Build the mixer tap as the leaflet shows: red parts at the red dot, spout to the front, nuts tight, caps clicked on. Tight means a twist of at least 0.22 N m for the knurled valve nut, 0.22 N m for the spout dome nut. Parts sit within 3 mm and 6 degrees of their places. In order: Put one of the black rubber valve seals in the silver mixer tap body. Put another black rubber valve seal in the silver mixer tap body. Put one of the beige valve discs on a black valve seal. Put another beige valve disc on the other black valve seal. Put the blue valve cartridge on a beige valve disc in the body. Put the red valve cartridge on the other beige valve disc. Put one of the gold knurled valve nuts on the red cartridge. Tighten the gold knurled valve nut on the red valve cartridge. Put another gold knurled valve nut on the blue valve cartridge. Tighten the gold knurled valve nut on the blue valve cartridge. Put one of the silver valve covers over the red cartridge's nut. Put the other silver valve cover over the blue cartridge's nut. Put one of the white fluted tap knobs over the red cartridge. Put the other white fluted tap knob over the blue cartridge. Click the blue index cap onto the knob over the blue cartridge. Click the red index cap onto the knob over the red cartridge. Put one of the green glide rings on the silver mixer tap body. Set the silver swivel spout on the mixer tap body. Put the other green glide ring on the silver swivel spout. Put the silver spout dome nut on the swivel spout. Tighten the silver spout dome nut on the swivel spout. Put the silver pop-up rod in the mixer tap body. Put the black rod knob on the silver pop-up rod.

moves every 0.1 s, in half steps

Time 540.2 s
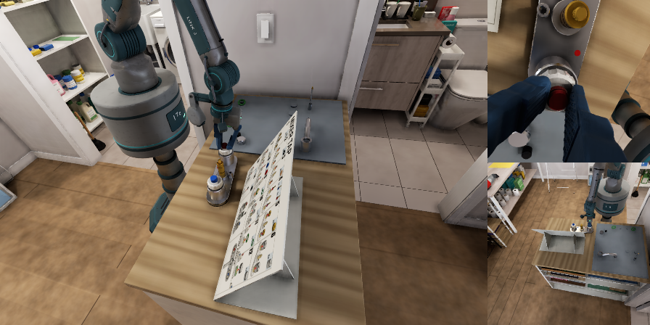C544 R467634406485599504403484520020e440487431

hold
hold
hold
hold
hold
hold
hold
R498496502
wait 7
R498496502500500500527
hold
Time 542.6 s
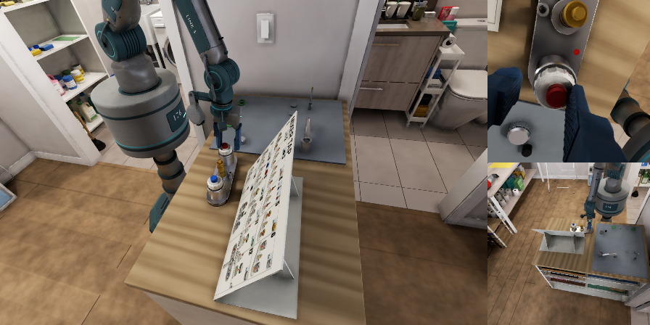C544 R467633406484599504403484520047e439486432

R491472538
R493480564500502500500
R492494584500506500500
R490504593500510498500
R489508595500514498500
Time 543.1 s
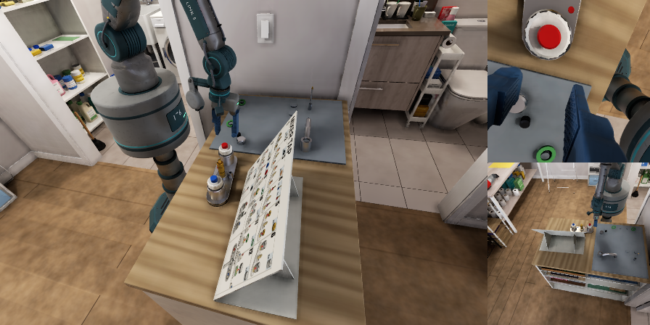C544 R465629420484599503404484523047e438480442

R489508596500516498500
R490510594501516496500
R490510593501516496500
R491512594501516496500
R496520592501516497500
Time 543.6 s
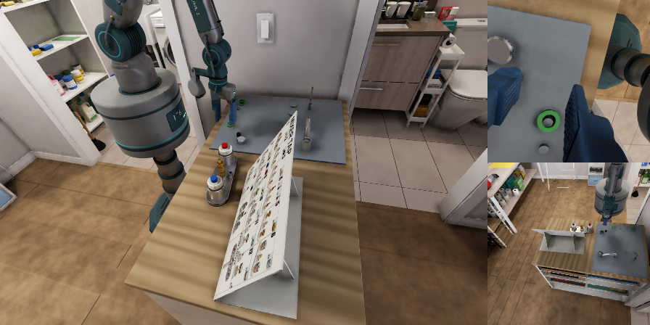C544 R463632447488599504408488538047e442478454

R503534586501516497500
R510546575501514497500
R513550566501510497500
R511542552501506497500
R507528534
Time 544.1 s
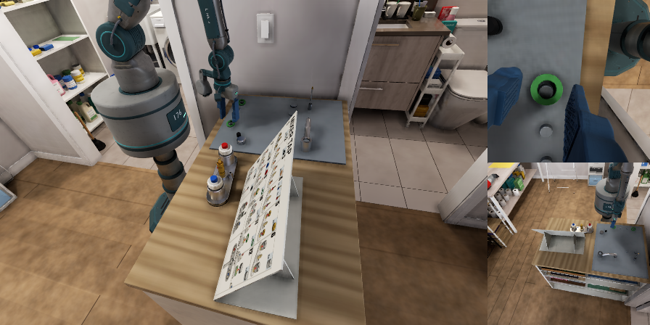C544 R465644466490599504413489547047e454486465

R504514518
hold
hold
hold
hold
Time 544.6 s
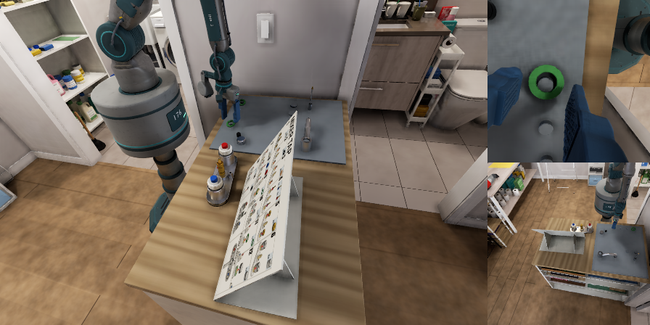C544 R466646468491599505413489548047e455488467

hold
R499498498
hold
R499498498
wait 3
R497500499
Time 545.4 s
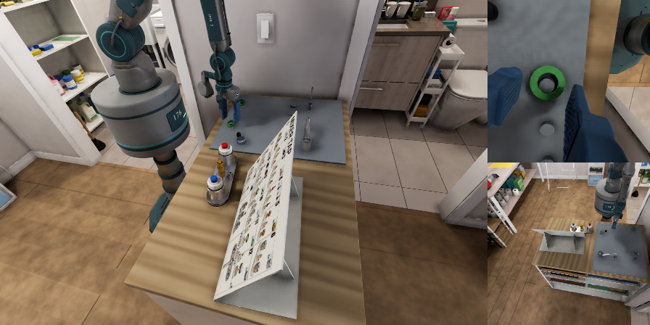C544 R466646468491599505413489548047e455488466

hold
R497504499
R498506501
R497508499
R497508499
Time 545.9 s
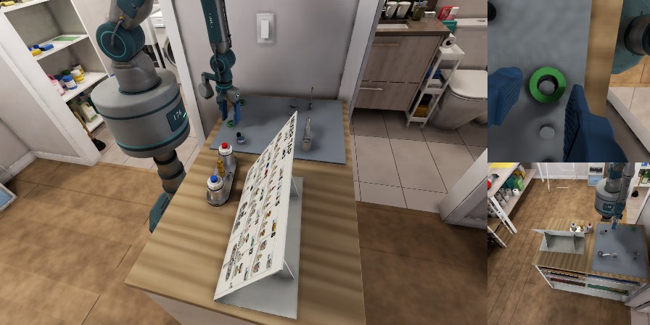C544 R466647467491599505413489548047e457489466

R497508499
R497508499
R497508499
R497508499501500502500
R498508501
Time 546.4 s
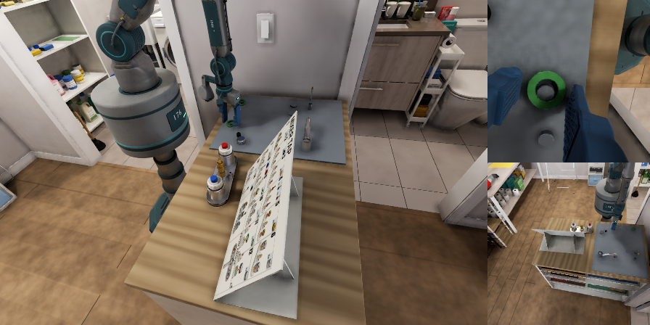C544 R466650467490599505413489548047e459492465

R498506501
R498504501
R497502499
hold
R497500499
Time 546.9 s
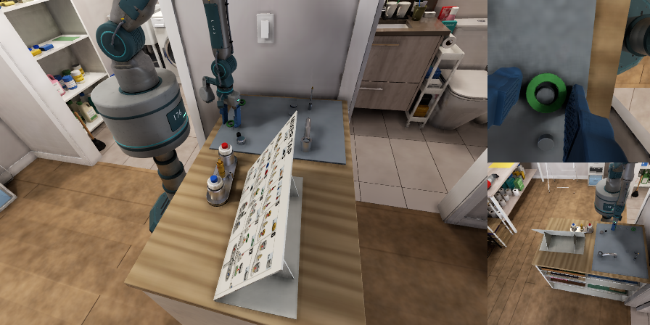C544 R466651467490599505413488548047e460493465

R498500501
R498502501
hold
R497500499
R497500499
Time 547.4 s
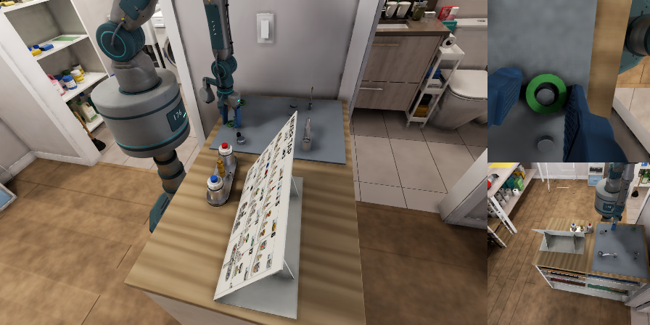C544 R466652467490599505413488548047e461494465

hold
R498500501
R498500501
R498502501
R498498501
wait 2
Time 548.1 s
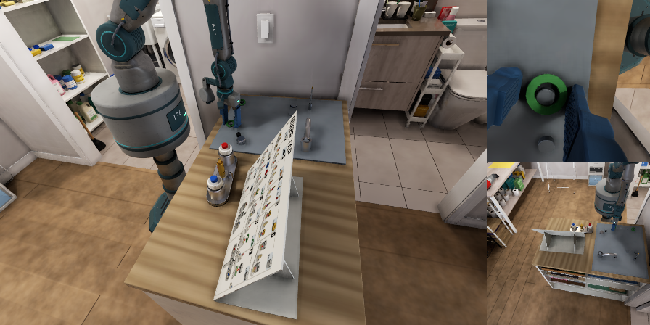C544 R466652467490599505413489548047e461494465

hold
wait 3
R497498499499500498500
R497500499498500496500
R497500499497500495500
hold
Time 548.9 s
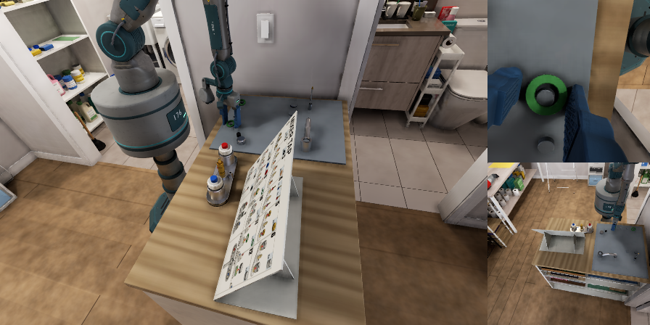C544 R466652467492600504413491548047e461494466

R500500500498500496500
R500500500498500496500
hold
R497500499
hold
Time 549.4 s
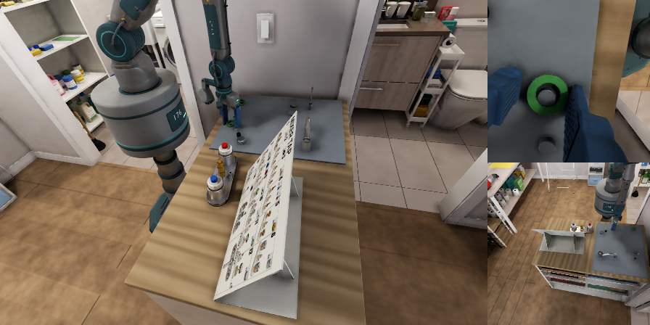C544 R466653467494600503412493548047e461494466

R498502501
R498498501
hold
hold
R496500500
hold
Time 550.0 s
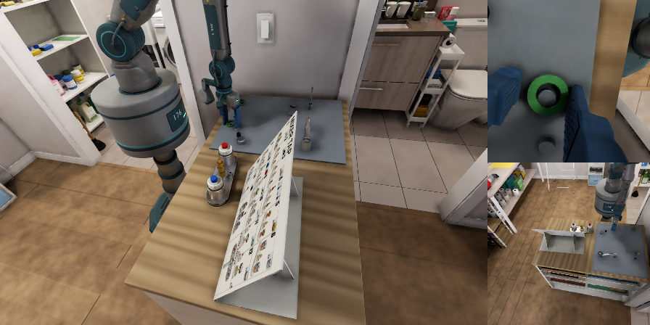C544 R466653467494600503412493548047e461494466

hold
R497498499500500500487
hold
R498498501
hold
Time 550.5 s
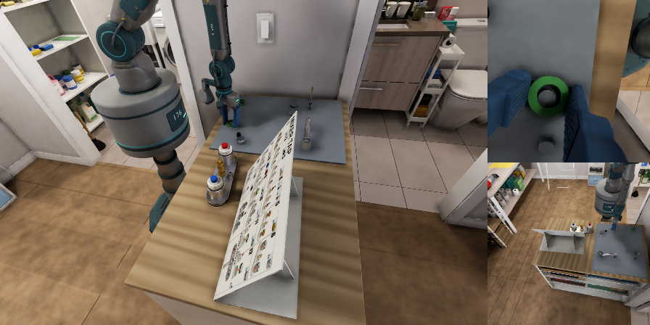C544 R466653467494600503412493548039e461494466

hold
hold
R497500499502500499495
hold
hold
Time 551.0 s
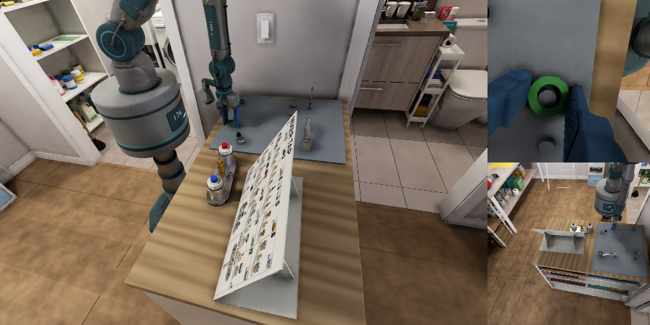C544 R466653467494600504412493548039e461494466

hold
hold
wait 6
R496500500
hold
hold
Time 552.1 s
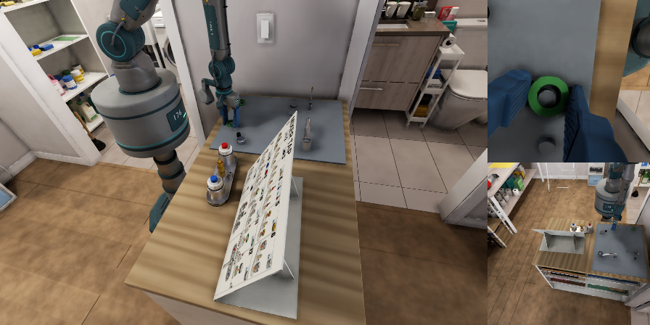C544 R466653467494600504412493548039e461494466

R496498500
R496496502
R496492502
R496490500
R496488500
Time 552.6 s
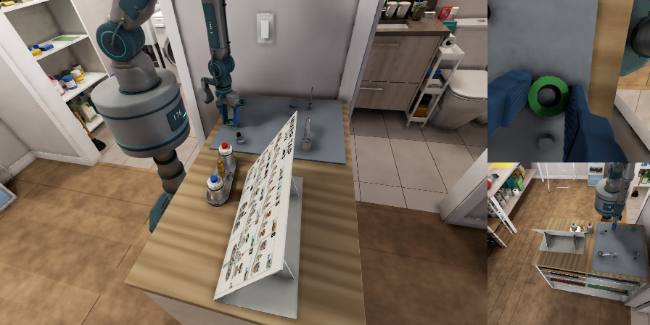C544 R466651467494600504412493548039e460493466

R497488499
R498488501
R497490499
R496492500
R496494500
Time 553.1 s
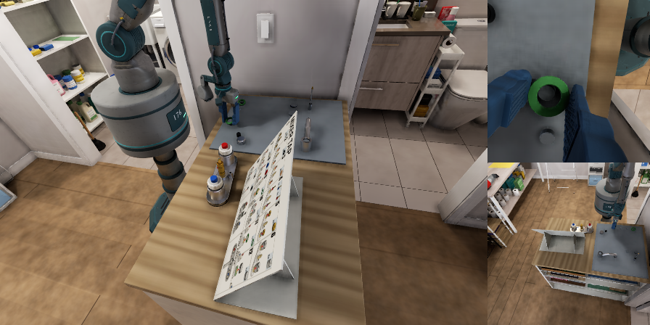C544 R466649467494600504412493548039e458490466

R498496501
hold
hold
hold
R497496499
R496494497
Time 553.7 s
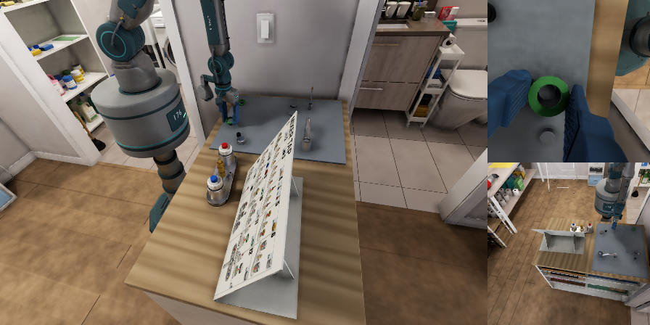C544 R466649467494600504412493548039e458490466

R496488496497500499500
R496484493
R495480491
R495478487
R497476481
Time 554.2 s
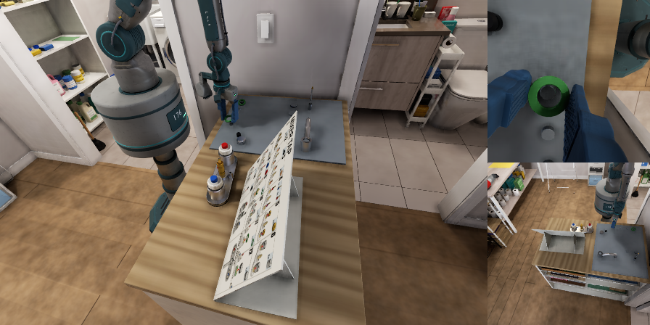C544 R466645465494600503412494548039e454486465

R496478475
R496480466499498503500
R497480459497494504500
R498480456495492503500
R497480457493492503500
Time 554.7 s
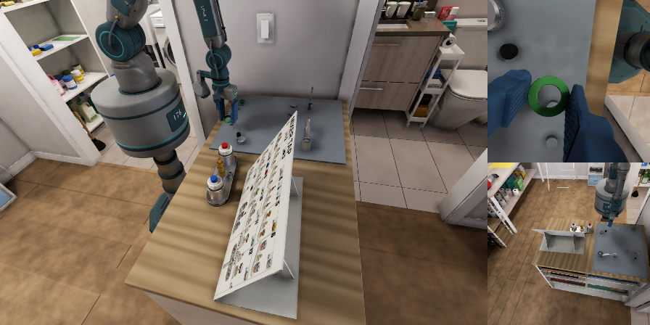C544 R465640457493600502411493545039e449483460

R498482457493492503500
R498482457495494504500
R498482455494494502500
R499480455493492503500
R500482457493492503500
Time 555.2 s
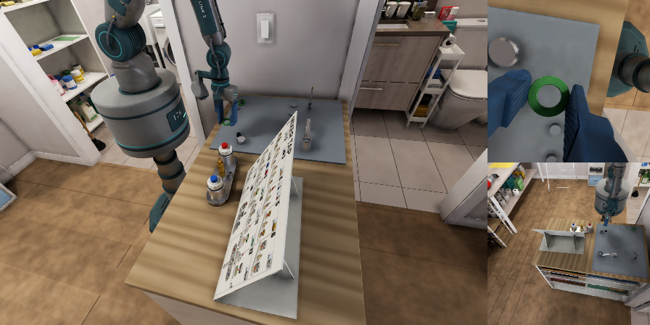C544 R465636445490599497409492540039e445480455

R499482458493492505500
R499482456495492504500
R500480456494494502500
R497480457494494502500
R497482457492492502500
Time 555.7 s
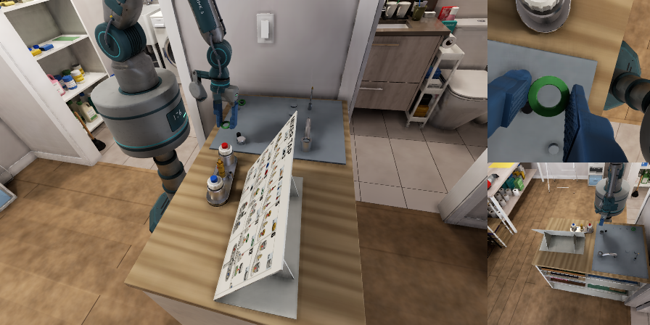C544 R465631432488599491406491533039e441478451

R497484457493492504500
R498484457495494504500
R498486455494494502500
R497488455492492502500
R498492455492492502500
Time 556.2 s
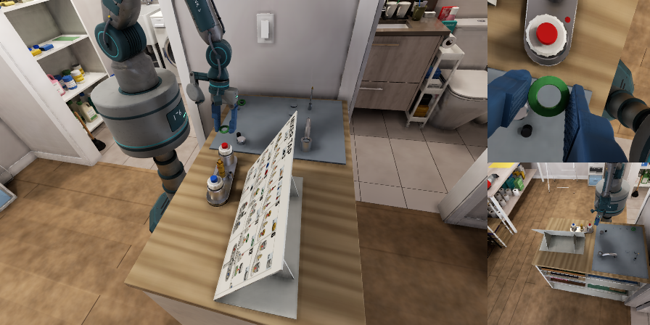C544 R465627420486598485404490527039e438478448

R496494454495492503500
R495496454495494503500
R495498454492494501500
R494498454492492501500
R495496454494492501500
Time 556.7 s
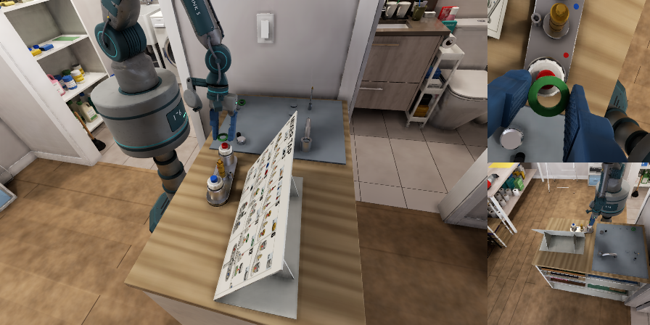C544 R464627408485597479403490522039e438479443

R495496452494496501500
R496498454496498501500
R494500456
R495500458
R493504463
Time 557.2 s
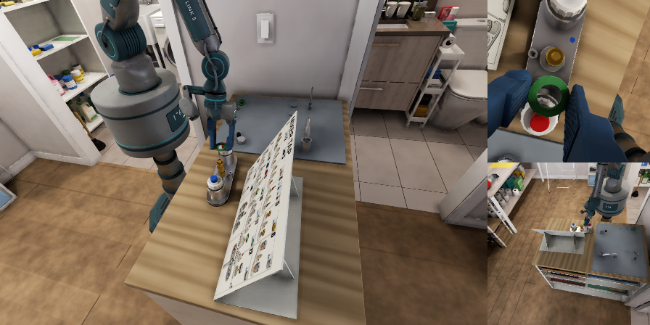C544 R463627396485596477403489520039e437481436

R494506466
R495508472
R495508476
R496506482
R496504486
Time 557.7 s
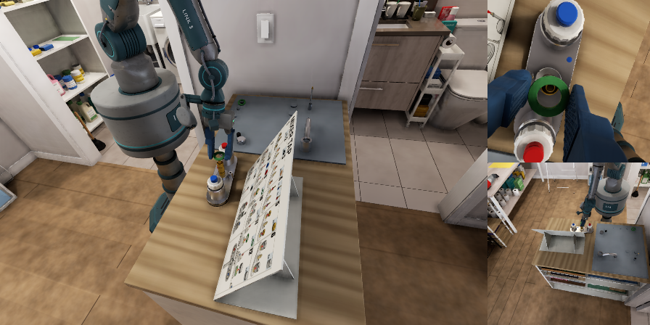C544 R462630388485596477403489520039e437484431

R495502493
R498500496
hold
R498498502
hold
hold
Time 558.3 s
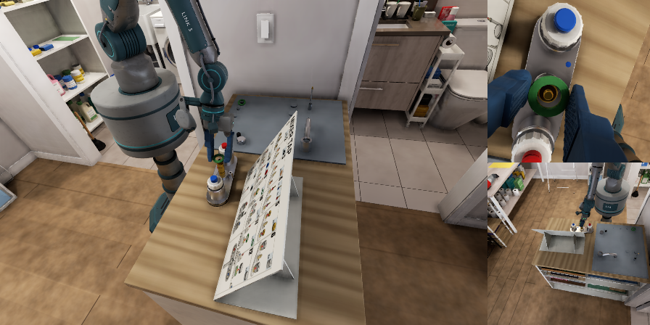C544 R462631386485596477403490520039e437485430

hold
hold
R500496504
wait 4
R498500502
R498502504
